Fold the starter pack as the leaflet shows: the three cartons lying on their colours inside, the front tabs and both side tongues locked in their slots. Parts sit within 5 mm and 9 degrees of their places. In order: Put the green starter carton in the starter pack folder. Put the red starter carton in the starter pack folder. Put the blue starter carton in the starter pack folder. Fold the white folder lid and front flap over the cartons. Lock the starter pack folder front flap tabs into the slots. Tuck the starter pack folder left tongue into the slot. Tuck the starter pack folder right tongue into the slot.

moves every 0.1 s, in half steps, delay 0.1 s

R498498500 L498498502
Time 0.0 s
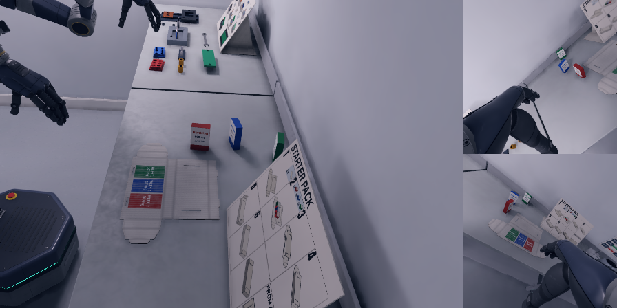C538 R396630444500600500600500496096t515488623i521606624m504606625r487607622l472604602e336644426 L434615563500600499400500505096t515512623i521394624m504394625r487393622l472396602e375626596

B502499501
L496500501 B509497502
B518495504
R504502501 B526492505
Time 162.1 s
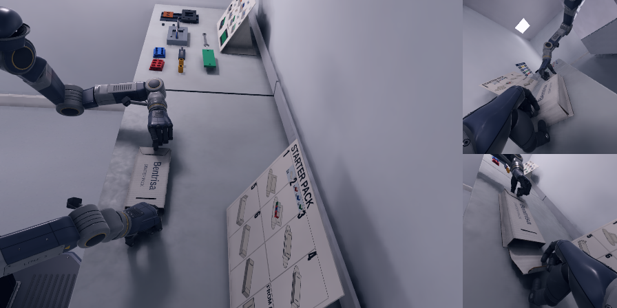C538 R461693410514597520556475579021t517521606i517571608m507544574r490540566l479539560e390636322 L457689489511582445483557581011t518472606i517434608m506456574r490459566l478461560e376677537

hold
hold
R499502508
R499502516
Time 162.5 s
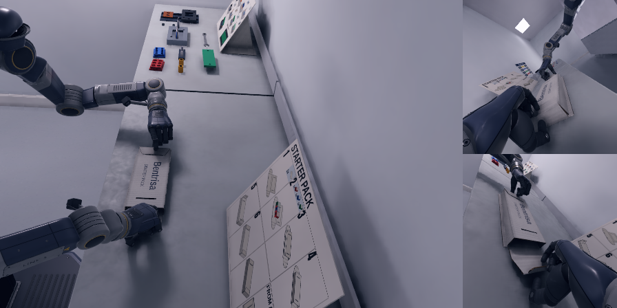C538 R461694411514597520556475579020t517522607i517571608m507544574r490540566l479539560e390636322 L457689489511582445483557581011t518472606i518434608m506457574r490459566l478461560e376677537

R499496514
R499490508 Li499501501
R499484506
R499482506
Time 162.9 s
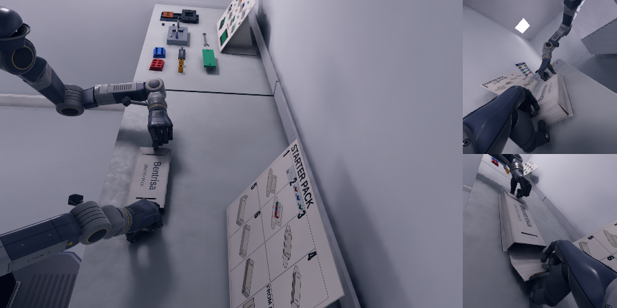C538 R461693413514597520556475579021t516522607i517571608m506544574r490540566l479539560e392636323 L457689489511582445483557581011t518472606i517434608m506457574r490459566l478461560e376677537

R499478508498500500500
R499472514496500502500
R500470522496500502500e531468505
R498472524496500502500t501501500
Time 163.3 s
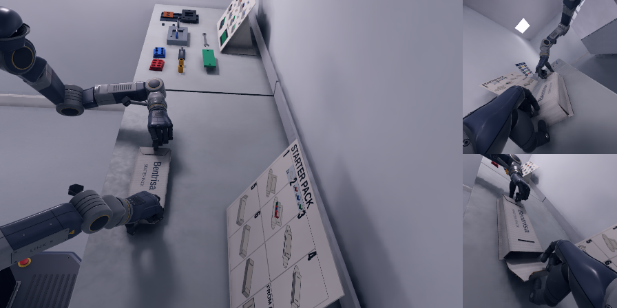C538 R461687416513597519556477579021t516522607i517571608m506544574r490540566l479539560e394633323 L457689489511582445483557581011t518472606i517434608m506457574r490459566l478461560e376677537

R497482516
hold
hold
hold
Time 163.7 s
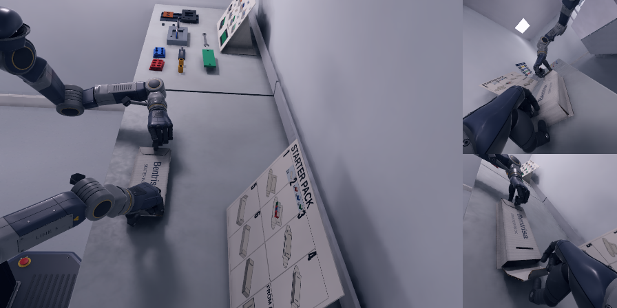C538 R461684418512598517557479580020t517522606i517571608m506544574r490540566l479539560e399629324 L457689489511582445483557581011t518472606i517434608m506457574r490459566l478461560e376677537

R500488518496500502500
R500478538494498505500
R498482548492498505500
R498490548492500505500 Li499500502
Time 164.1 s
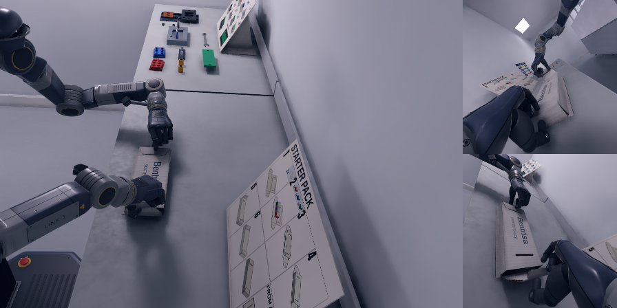C538 R461681423510598515556482581020t517522606i517571608m506544574r490540566l479539560e403626326 L457689489511583445483557581011t518472606i517434608m506457574r490459566l478461560e376677537

R496498547492500505500
R494506545492500505500t500502499e545494534
R495510537e537496533
R497512528496500502500
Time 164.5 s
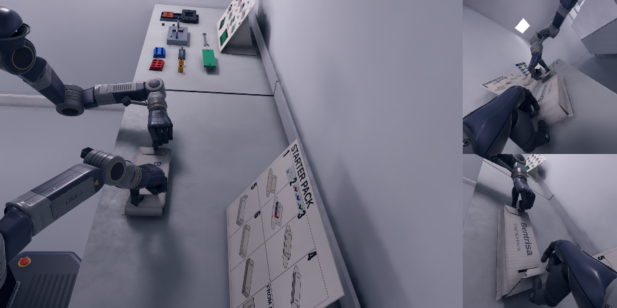C538 R460682433506599509557489582021t516522607i517571608m506544574r490540566l479539560e414624334 L457689489511583445483556581011t518472606i517434608m506457574r490459566l478461560e376677537

R498512518496500502500
R499510512496500502500
R499508506
hold
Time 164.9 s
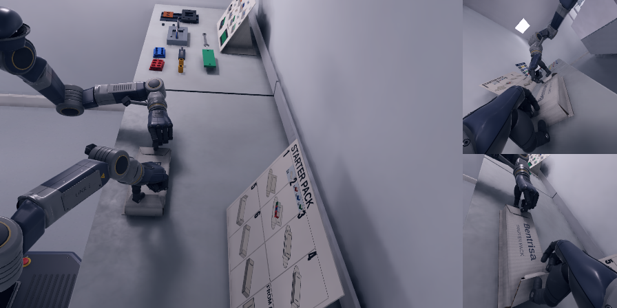C538 R460684436504600506557493582019t516523606i517571608m506544574r490540566l479539560e419624338 L457689489511582445483557581011t518472606i517434608m506457574r490459566l478461560e376677537

Rt501500501
Li500500501
hold
R500502496t501499501
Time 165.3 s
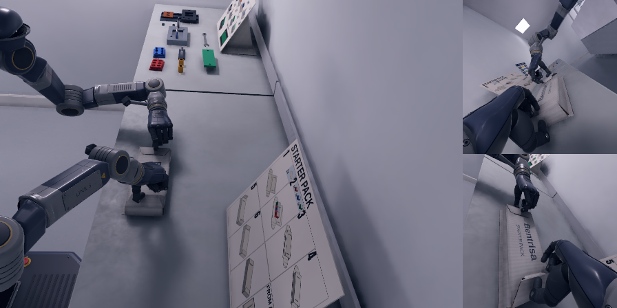C538 R460684437504600506557493582019t516523606i517571608m506544574r490540566l479539560e419624338 L457689489511582445483557581011t518472606i517434608m506457574r490459566l478461560e376677537

R499504492
R499508490
R499510492t500498502 Li500501501
hold
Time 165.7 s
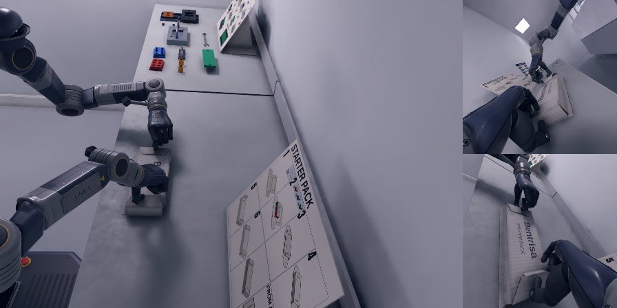C538 R460685435504600506557493582019t517524606i517571608m506544574r490540566l479539560e418625338 L457689489511582445483557581011t518472606i517434608m506456574r490459566l478461560e376677537

Rt500497502
R498504498
hold
R498506496500502500500t499497502
R493508491504514498500
R487510485509524493500
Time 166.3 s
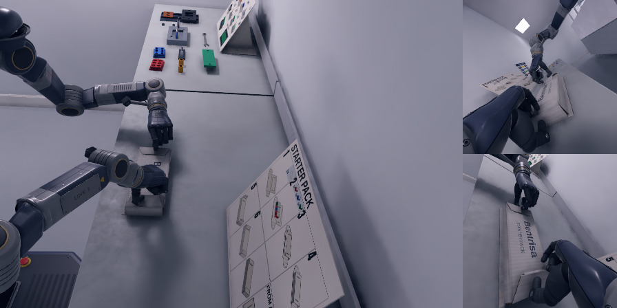C538 R460685435504600506557492582019t517523606i517571608m506544574r490540566l479539560e418625337 L457689489511582444483557581011t518472606i517434608m506456574r490459566l478461560e376677537

R486510483509526491500t500496502 Li499502500
R489510485507526493500
R493510489504520496500t501495502e479536494
R495510490500514498500t501494503e490520499
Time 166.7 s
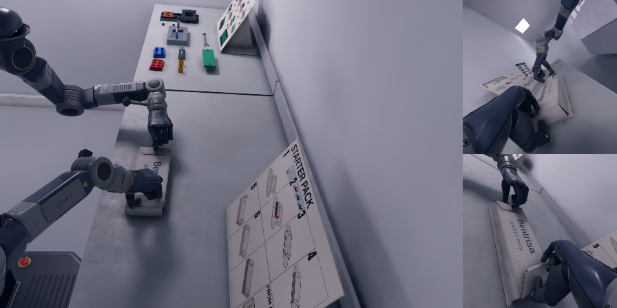C538 R459686432511599511571484569018t516524605i517571608m506544574r490540566l479539560e411634333 L457689489511582445483557581011t518472606i517434607m506457574r490459566l478461560e376677537

R495510492
hold
R498508498500502500500t502494503
R498508498 Li500502501
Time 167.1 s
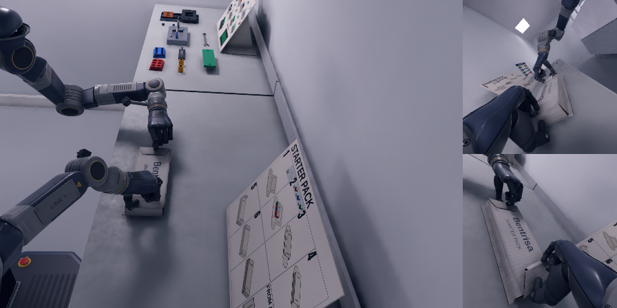C538 R458686431512599511575484564019t516523606i517572608m506544574r490540566l479539560e410635333 L457689489511582445483557581011t518472606i517434607m506456574r490459566l478461560e376677537

hold
Rt502494504
R494508505498500502500t501498501i500498499
R495508511493500507500t501501500i500496498m500500498r500500498l500501498
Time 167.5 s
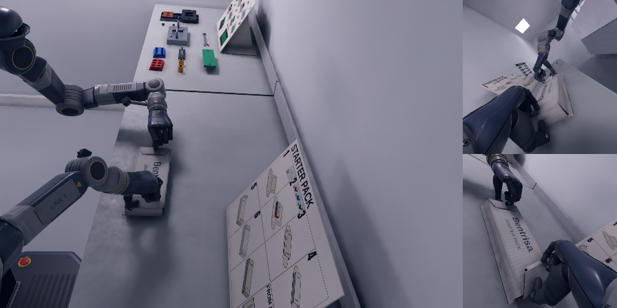C538 R458686431512599511575484564020t516523606i517572608m506544574r490540566l479539560e410636333 L457689489511582445483557581011t518472606i517434608m506457574r490459566l478461560e376677537

R497510510485500515500t502503499i501494498m500500497r500500497l501500497
R497510506482500522500t502503500i501496500m500500497l501501497
R498512498i500498501m500500497r500500497l501501497
R497512492i500501503m500500497r500500497
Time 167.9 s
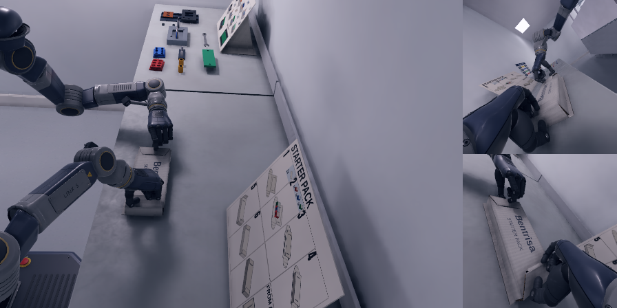C538 R458686432502600502576497565016t516525605i518567604m507544572r490540564l479539557e417630338 L457689489511582445483557581011t518472606i517435608m506457574r490459566l478461560e376677537

R495510492t500500501i499503503m500500497r500500497l500500498
Rm500500497r500501498
R496508500t500499501i499503502m500500499
Ri499504502m500500501r500501501l500500501 Li499501501
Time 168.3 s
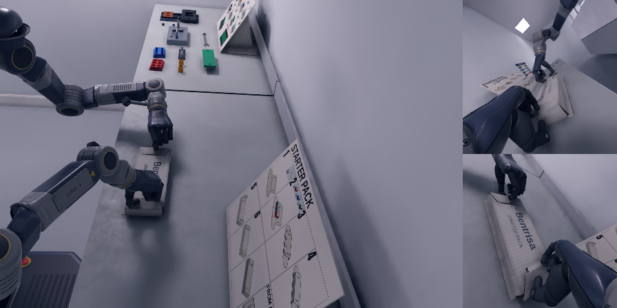C538 R458687431501600501576499565015t516525605i518567605m507544568r490540560l479540554e417630338 L457689489511582445483557581011t518472606i517435608m506457574r490459566l478461560e376677537

Rt501498501m500500503r500500502l500500502
Rm500500503r500500503
Rm500500503l500499502
hold
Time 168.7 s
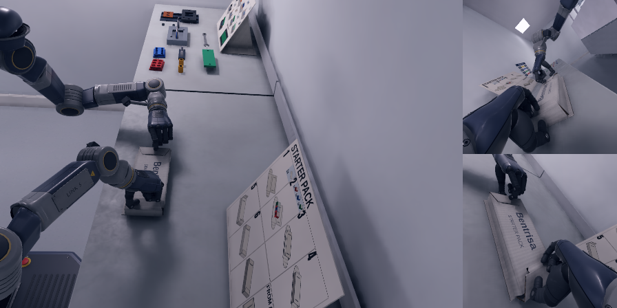C538 R458687431501600501576499565017t516525605i517569606m507544570r490541562l479540556e417630338 L457689489511582445483557581011t518472606i517434608m506457574r490459566l478461560e376677537

R498506498r500500501l500500502
R497506494m500500501r500500501
R497506494
Rt501498501r500500501
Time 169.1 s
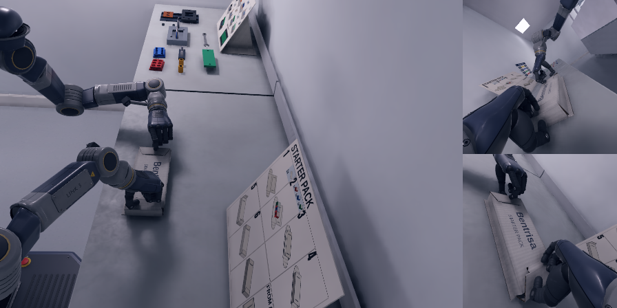C538 R458687431501600501576499565017t516525605i517570607m507544572r490541564l478540558e417630337 L457689489511582445483557581011t518472606i517434608m506457574r490459566l478461560e376677537

hold
hold
R498504500m500500501
R498504504
R497504508502500500500
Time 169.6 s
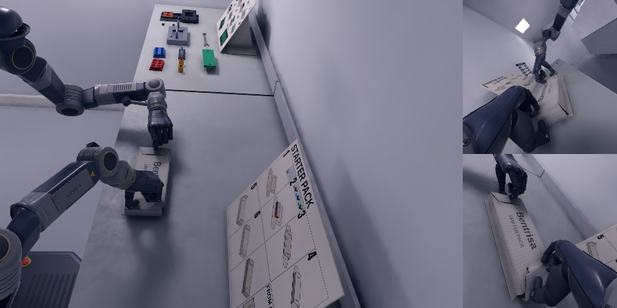C538 R458687431501600500576499565018t516524605i517570607m506544573r490541565l478540558e417630338 L457689489511582445483557581011t518472606i517434608m506457574r490459566l478461560e376677537

R497504510504500498500
R497502510504500496500i500501501m500500501r500499502l500500501
R497502510503500494500t502498502e500506502
R497504510503500494500
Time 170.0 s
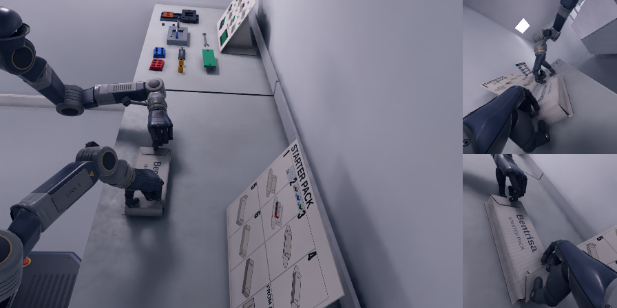C538 R458687433503600503576496565019t516523605i517571608m506544574r491540566l478540559e417631338 L457689489511582445483557581011t518472606i517434608m506457574r490459566l478461560e376677537

R499504508504500496500t502498503l501499501
hold
R496506504502500498500
Rt503498503
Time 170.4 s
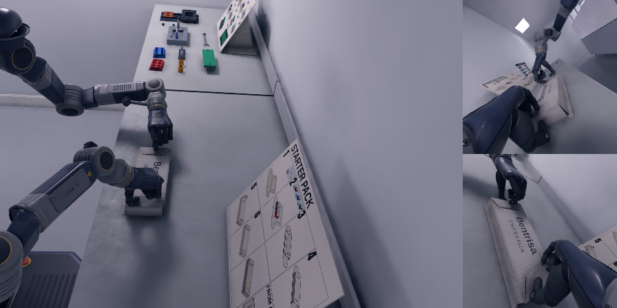C538 R458687434505600505576493565020t515523606i517572608m506544574r491540566l479539560e417632338 L457689489511583445483556581011t518472606i517435608m506457574r490459566l478461560e376677537

hold
R498508502t504498503
hold
Rt504498503
Rt504498503 Li500500501
hold
Rt505498503
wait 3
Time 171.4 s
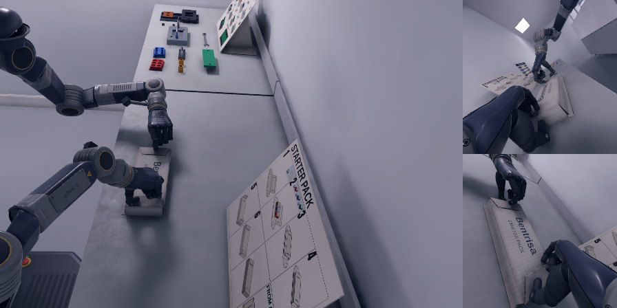C538 R458687434506600505576492565021t516522606i517572608m506544574r491540567l479539560e417632338 L457689489511583445483556581011t518472606i517434608m506457574r490459566l478461560e376677537

hold
hold
Rt505499503
Li499501501
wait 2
R495510507
R495510509
R495510511t505499503
R493510511502502498500
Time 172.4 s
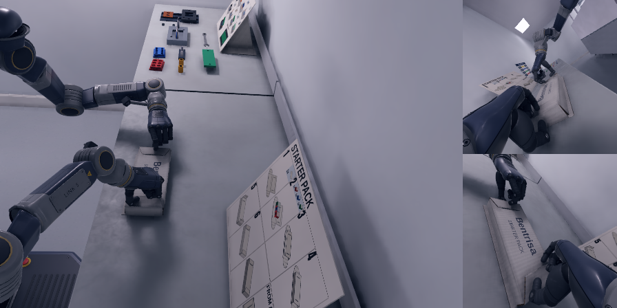C538 R458686434506600505576493565021t517522606i517572608m506544574r491540567l479539560e417632338 L457689489511583445483556581011t518472606i517435607m506457574r490459566l478461560e376677537

R493512511504502496500
R495516509504500496500 Li499500501
R495518509
hold
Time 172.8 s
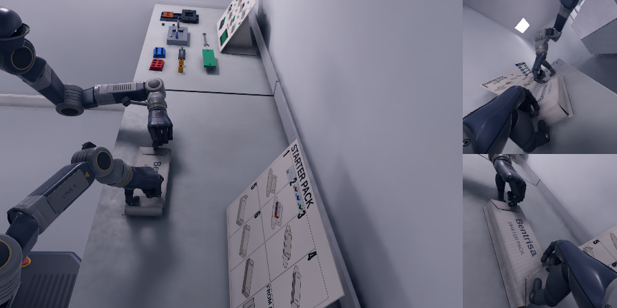C538 R458686435508599507576490565021t516521606i517572608m506544574r491540567l479539560e416633338 L457689489511583445483556581011t518472606i517435608m506457574r490459566l478461560e376677537

Rt506501504
R497518506 Li499500502
Rt507501503
hold
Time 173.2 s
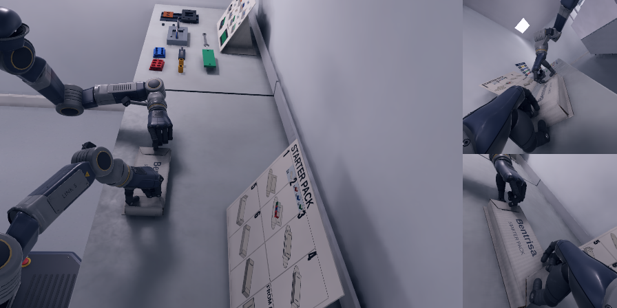C538 R458686435508599506575490565021t516521606i517572608m506544574r491540567l479539560e417633338 L457689489511583445483556581011t518472606i517435608m506457574r490459566l478461560e376677537

Rt507502503
hold
Rt505502502 Li499499501
Rt504501502
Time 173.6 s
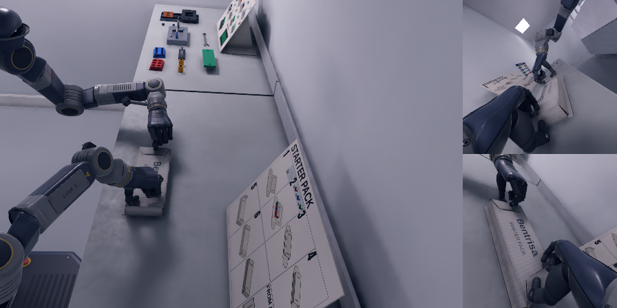C538 R458687435508600506576490565020t518522607i517572608m506544574r491540567l479539560e417634338 L457689489511582445483557581011t518472606i517434608m506457574r490459566l478461560e376677537

R498510500502498500500
R498504498500496502500
R497502494498490502500t503500501
R497502490498480502500 Li500500501
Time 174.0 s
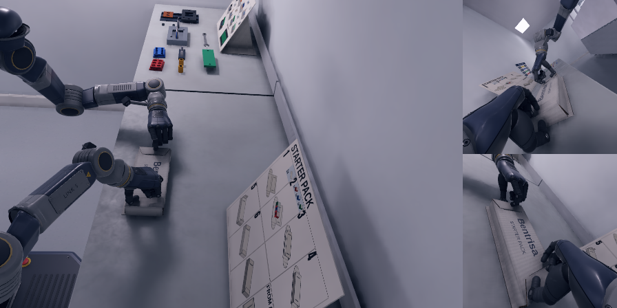C538 R457687435506600506574492567019t520524607i517572608m506544574r491540567l479539560e417633338 L457689489511583445483557581011t518472606i517434608m506456574r490459566l478461560e376677537

R497504484498474502500t500498500e493464485
R496504482496472502500t498498501 Li500501501
R498504482496476502500t497497501
R501504484496480502500t496497501
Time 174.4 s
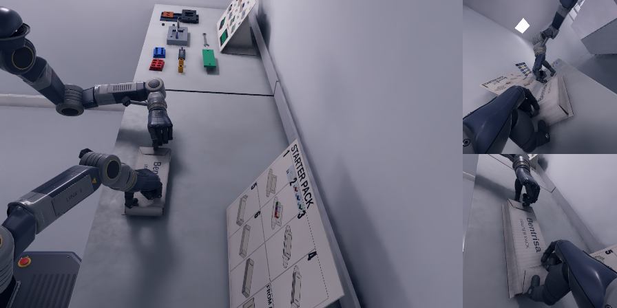C538 R457687432503600504560495580018t521525607i517572608m506544574r491540567l479539560e416625336 L457689489511583445483556581011t518472606i517433608m506456574r490459566l478461560e376677537

R499504486496484502500 Li499502501
R499504492t497497500
Rt497497500
Rt498497500
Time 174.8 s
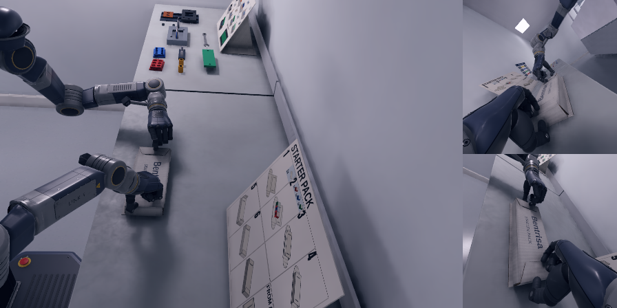C538 R457688430501600502552497585020t517523607i517572608m506544574r491540567l479539560e415623335 L457689489511582445483557581011t518472606i517434608m506457574r490459566l478461560e376677537

hold
R500500504504504498500
R503498512511508493500
R504498520515510491500
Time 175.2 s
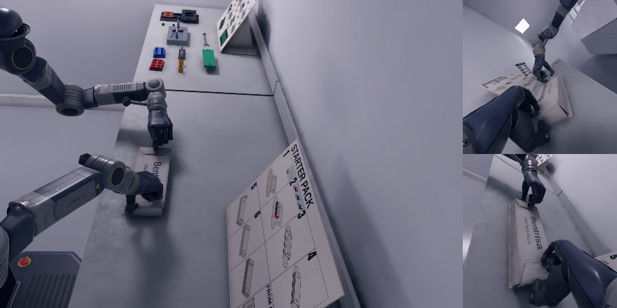C538 R457687431503600505554494584022t516520606i517572608m506544574r491540567l479539560e415623335 L457689489511582445483557581011t518472606i517434608m506457574r490459566l478461560e376677537

R506500524515512491500t500501500
R506506520511510491500e496532504
R503512512505506493500t501501501
R501518508504502498500t502501501
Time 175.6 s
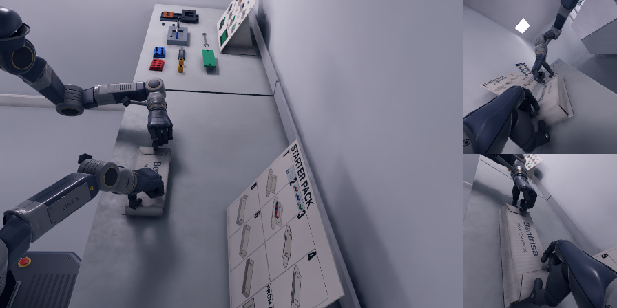C538 R459687435510599513559483579021t515522605i517572608m506544574r491540567l479539560e413629334 L457689489511582445483557581011t518472606i517434608m506457574r490459566l478461560e376677537

hold
R502520504t504501501
hold
R500512502
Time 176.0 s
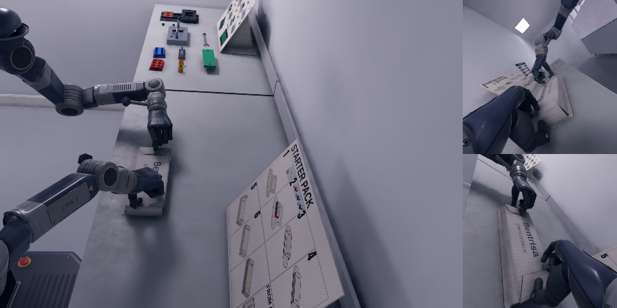C538 R459687435511599513560483578020t515523605i517572608m506544574r491540567l479539560e414630334 L457689489511583445483556581011t518472606i517435608m506457574r490459566l478461560e376677537

R500502500500500500500t504500502
R500488496500502502500
R497472490500504502500
R497470490t500500501
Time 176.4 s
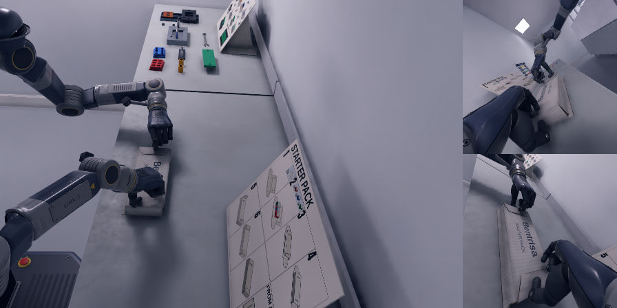C538 R459685434509599512561485578020t518523606i517572608m506544574r491540567l479539560e414629334 L457689489511582444483557581011t518472606i517434608m506457574r490459566l478461560e376677537

R499484494t499500500
R498496498500500500500t498500500 Li500501501
hold
hold
R498486496500502500500t499492501i499508501 L500494500t498508501i498492501
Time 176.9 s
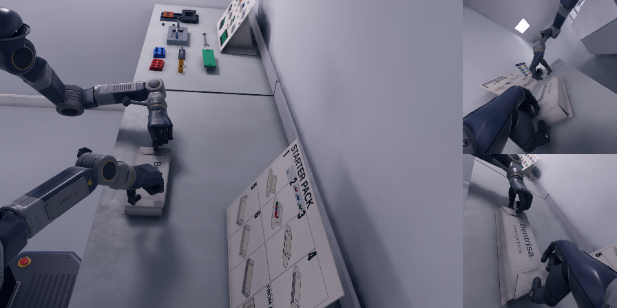C538 R459682433509599512561485578020t517523607i517572608m506544574r491540567l479539560e413626333 L457689489511582445483557581011t518472606i517434608m506457574r490459566l478461560e376677537

R495474492500504500500t498487509i498516513 L500484500506498501500t497514504i496481506
R493474491498506500500t498485514i498512513 L500476502510492503500t497517512i497475514
R491480489i500506509e498476496 L500474504512486503500t498516514i499484512
R491480487498504502500t498495506i500502503e495478494 L500474502512482503500i501495506
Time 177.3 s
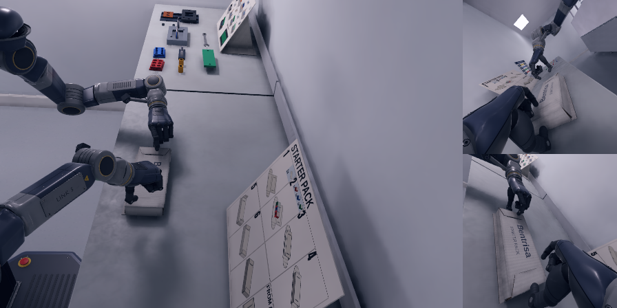C538 R458678432509599511564486576039t515511615i515586619m506544574r491540567l479539560e412624332 L458686490511585448480553583033t515484611i514416616m506456574r490459566l478461560e376676538

R493480485498506502500t499500501e493484495 L500476504512482503500t498505504i501502501
R493480485498506502500i500502501 L501474506514482505500t500501500
R490480483496506502500t501499500 L501470506515482507500t500501500
R490480481496506502500 L500468504515482507500t501501500e506476524
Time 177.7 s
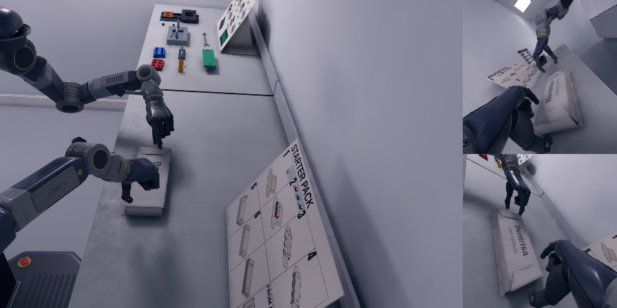C538 R457674429508599509567488573044t514507621i515588622m506544574r491540567l479539560e410620330 L458681491515590459467543584045t514494621i515411622m506456574r490459566l478461560e375675540

R486482483496506502500 L500468502517482506500
R486484483498506502500 L498466504517482506500
R488484483498508502500 L498466504513482509500
R491486485498508502500 L500468504513482509500
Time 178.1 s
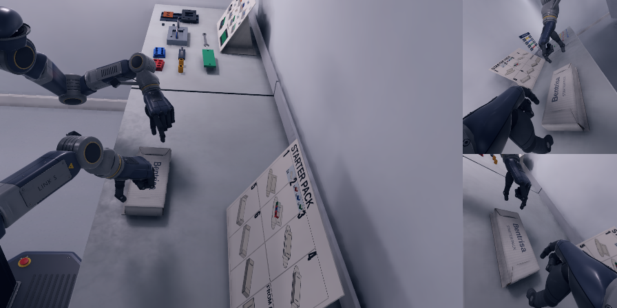C538 R455670425507600507570490570045t515506621i515588623m506544574r491540567l479539560e407616328 L459674493514595473454531583046t515495621i515411622m506456574r490459566l478461560e376670545

R493486487498506502500t499500500 L500472504513484507500
R493492491 L500482504508490503500
hold
hold
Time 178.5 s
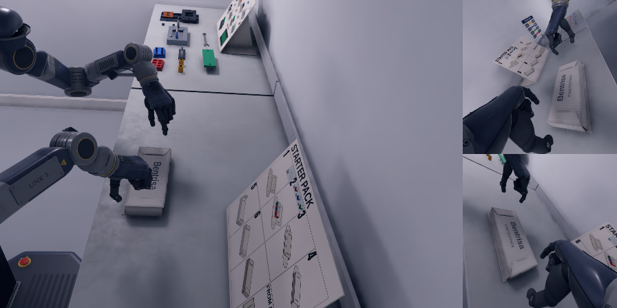C538 R453667422505600505574492567045t514506621i515588623m506544574r491540567l479539560e405614327 L459668494512598483443521579046t514495621i515411622m506456574r490459566l478461560e380664549

hold
hold
hold
hold
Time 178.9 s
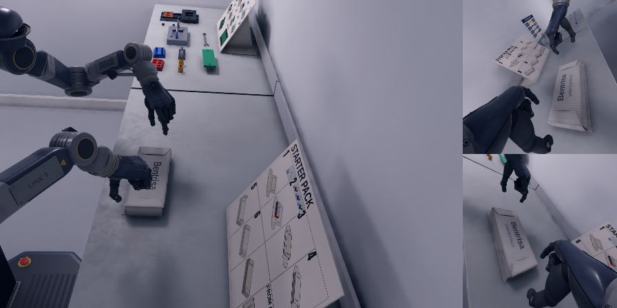C538 R453667422505600505574493567045t514506621i515588623m506544574r491540567l479539560e405614327 L459668494512598483443521579046t514495621i515411622m506456574r490459566l478461560e380664549

hold
hold
hold
hold
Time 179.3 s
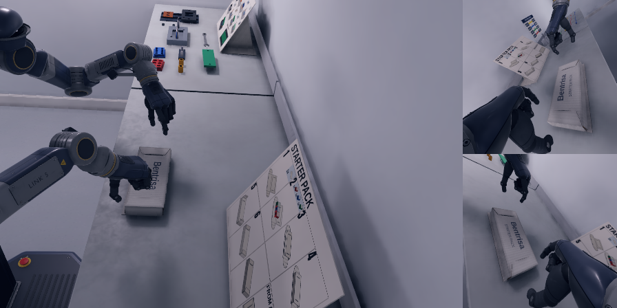C538 R453667422505600505574493567045t514506621i515588623m506544574r491540567l479539560e405614327 L459668494512598483443521579046t514495621i515411622m506456574r490459566l478461560e380664549

done
